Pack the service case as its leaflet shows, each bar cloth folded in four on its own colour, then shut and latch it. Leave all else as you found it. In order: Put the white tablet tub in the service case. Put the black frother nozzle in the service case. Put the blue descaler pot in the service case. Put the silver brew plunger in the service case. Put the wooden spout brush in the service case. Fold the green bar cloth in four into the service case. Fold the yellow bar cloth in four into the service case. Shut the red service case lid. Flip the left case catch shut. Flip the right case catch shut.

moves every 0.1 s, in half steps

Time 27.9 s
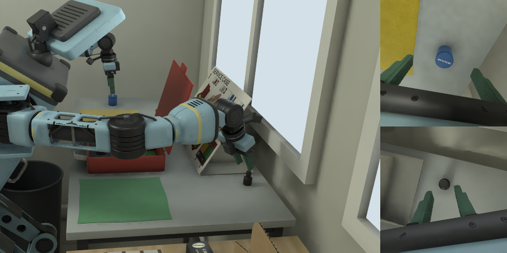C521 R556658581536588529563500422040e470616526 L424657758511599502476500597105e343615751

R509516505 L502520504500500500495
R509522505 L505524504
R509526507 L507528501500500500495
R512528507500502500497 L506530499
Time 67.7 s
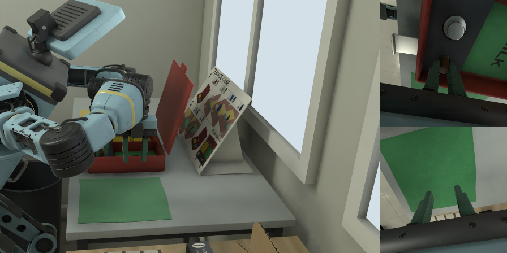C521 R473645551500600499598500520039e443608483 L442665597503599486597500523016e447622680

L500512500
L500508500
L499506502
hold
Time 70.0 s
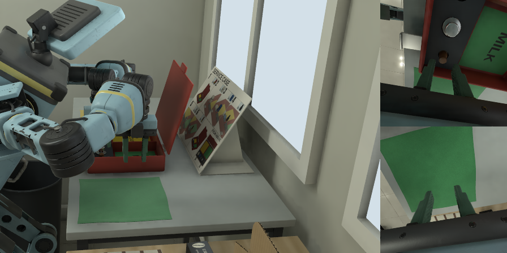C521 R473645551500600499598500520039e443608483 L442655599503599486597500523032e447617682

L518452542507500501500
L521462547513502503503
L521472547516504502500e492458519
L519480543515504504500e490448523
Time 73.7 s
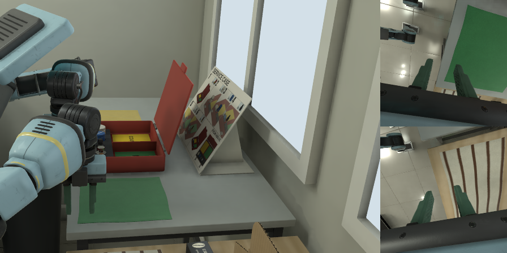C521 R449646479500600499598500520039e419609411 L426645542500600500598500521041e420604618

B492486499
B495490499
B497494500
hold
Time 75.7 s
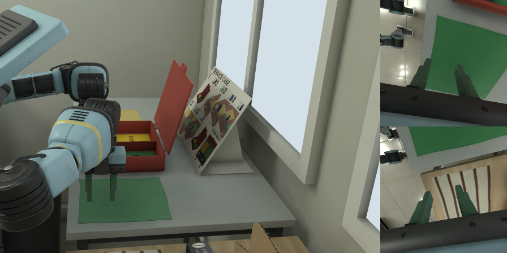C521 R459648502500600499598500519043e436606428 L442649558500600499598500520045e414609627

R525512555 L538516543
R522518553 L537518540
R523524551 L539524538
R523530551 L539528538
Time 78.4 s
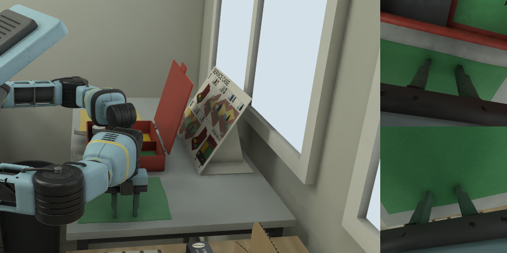C521 R470675526500600500598500519041e446618452 L460675575500600500598500520044e411624634

hold
R501506498 L500506500
hold
R501508498500500500496 L500508500500500500497
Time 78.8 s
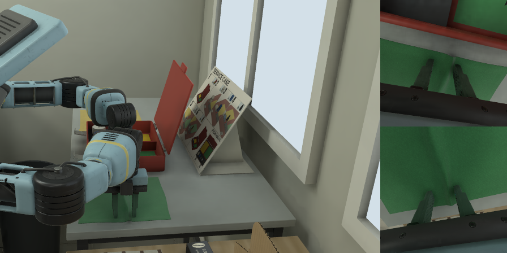C521 R470675526500600500598500519035e446618452 L460675575501600500598500520035e411624634

hold
R501506498500500500495 L502506501500500500495
hold
R503508500500500500496 L502508501502500501495
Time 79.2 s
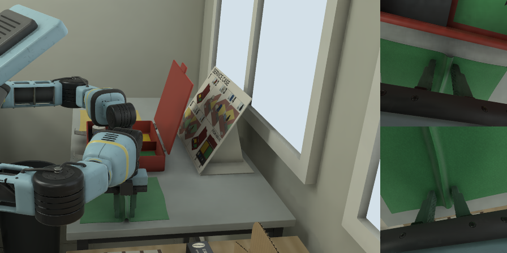C521 R470675525500600500598500519026e446618452 L460675575501600500598500520025e411624634

hold
R500506500500500500495 L500506500500500500496
hold
R501508498500500500496 L500508500500500500495
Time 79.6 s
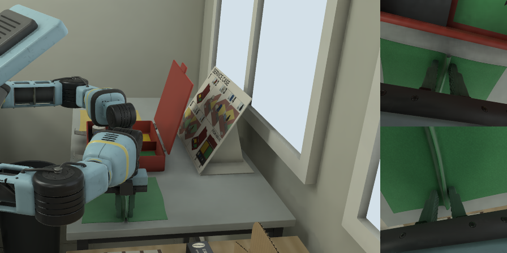C521 R470675525500600500598500519021e446618452 L460675575501600500598499520021e411624634

hold
R501506498500500500495 L500506500500500500496
hold
R502508501497500500497 L502508501499500502496
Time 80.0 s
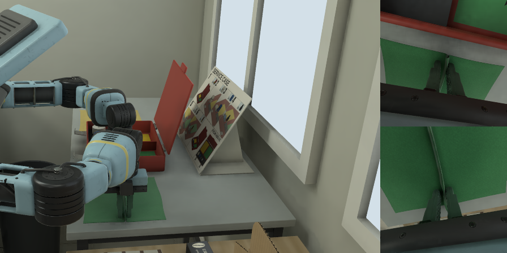C521 R470675525500600500598500519009e446618452 L460675575501600500598499520007e411624634

hold
R501506498500500500497 L500506500500500500497
R501506498
R501508498500500500497 L500508500502500501497
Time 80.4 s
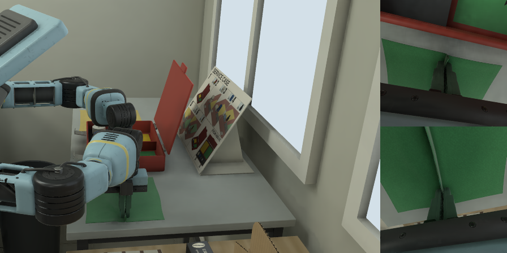C521 R470675526500600500598500519002e446618452 L460675575501600500598499520002e411624634

hold
hold
L500506500
hold
R500506500 L500508500
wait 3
R501500498 L500502500
R501494498 L500494500
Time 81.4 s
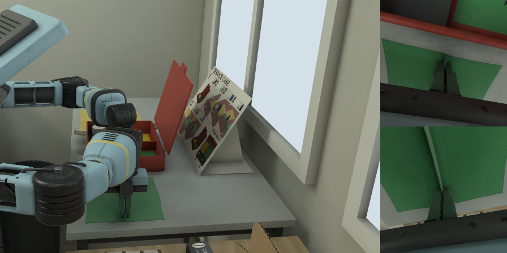C521 R470675525500600500598500519002e446618452 L460675575500600500598500520002e412624634

R503484500 L500484500
R502474501 L502474501
R502468501 L504470501498502499500
R504468501 L506470502
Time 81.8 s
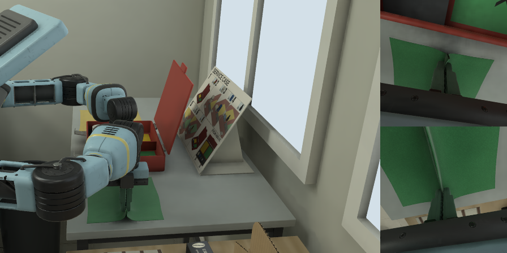C521 R470669526500600500598500519002e446616452 L461669575501600499598499519002e412622634

R507468501 L508468503499500502500
R509468502 L510468503
R512470504 L513468503
R515470504 L516470502
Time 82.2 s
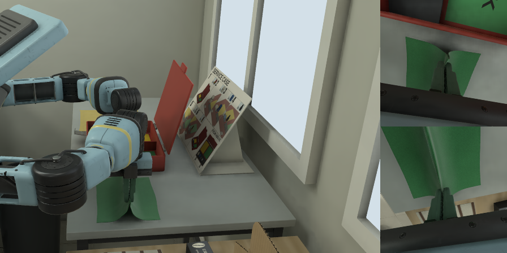C521 R472662526500600500598500519002e446613454 L463662575500600499598500519002e412619633

R516470502 L516470502
R516470502 L516470502
R516472502 L516470502
R518472504 L518472504501500498500
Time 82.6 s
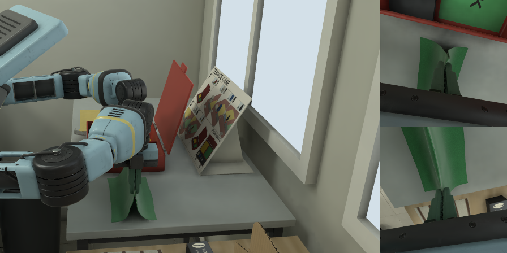C521 R476656527500600500598500519002e446610456 L467656576500600499598500519002e413615630

R520472503 L519472505
R520472503 L519472505
R522474505 L522474505e503476487
R525476504 L523478506e503478487
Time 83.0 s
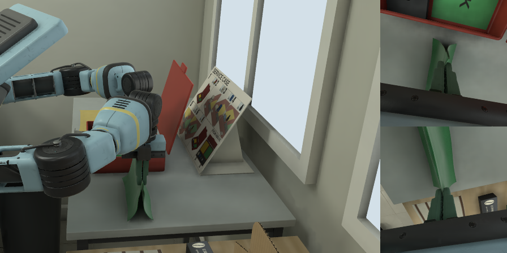C521 R481649528500600500598500519002e446607459 L471649577500600499598500519002e415611628

R525478504 L525480507
R526484503 L523484506
R526482503 L523482506
R520490503 L522490505
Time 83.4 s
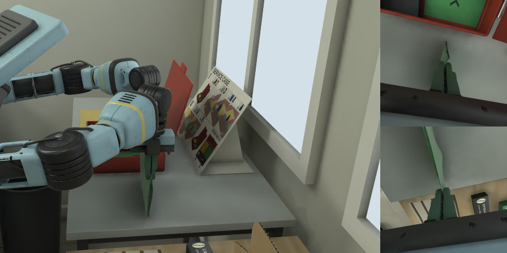C521 R486646528500600500598500519002e446605464 L476646578500600499598500519002e416608624

R516494502 L518494504
R513498503 L512498502
L506500502
L502500501
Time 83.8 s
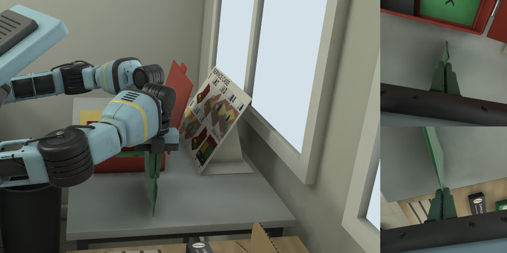C521 R488645529500600500598500519002e446605466 L478646578500600499598500519002e417608621

hold
hold
hold
hold
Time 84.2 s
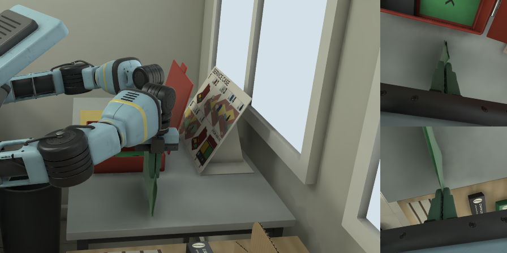C521 R488645529500600500598500519002e446605466 L478646578500600499598500519002e417608621

hold
hold
hold
hold
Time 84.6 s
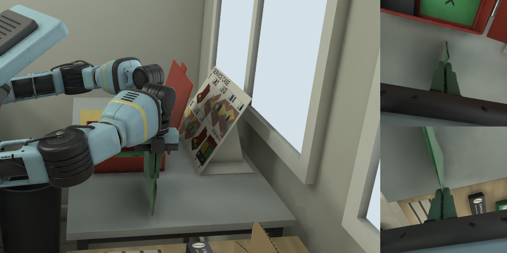C521 R488645529500600500598500519002e446605466 L478646578500600499598500519002e417608621

hold
hold
R496502499 L496502499
R493506499500500497500 L493506499500500497500
R488512498502500494500 L488510498502500494500
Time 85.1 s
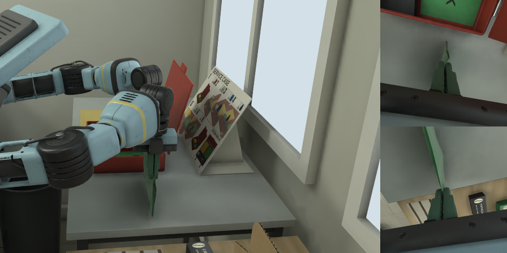C521 R487646529502600500598498519002e446605465 L477646578502600499598498519002e416608623

R486514499502500491500 L484514498502500491500
R482514496502500491500 L481516495502500491500
R481516495502500491500 L481516495502500491500
R481518495503500490500 L481516495503500490500
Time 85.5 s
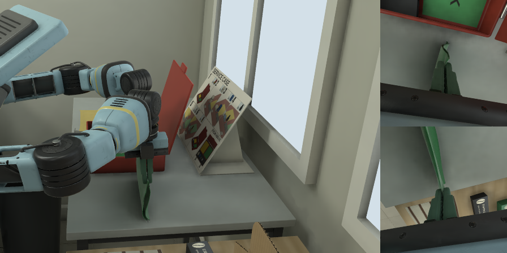C521 R483650528509600501598491519002e446606459 L473650577509600501598491519002e414610628

R481518498503500490500 L481516495502500488500
R481516495502500488500 L480516497502500488500
R480518497502500488500e494496472 L480516497502500488500
R480518497503500487500e495500473 L480516497502500488500
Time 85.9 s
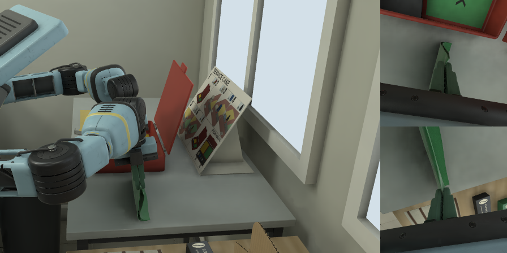C521 R479654527518598503597482519002e445607453 L469653576518598503596482519002e412612633

R480516497503500487500 L480516497503500487500
R481516495503500490500 L481516495503500487500
R481516495503500490500 L481516495503500490500
R481516495503500487500 L481516495503500490500
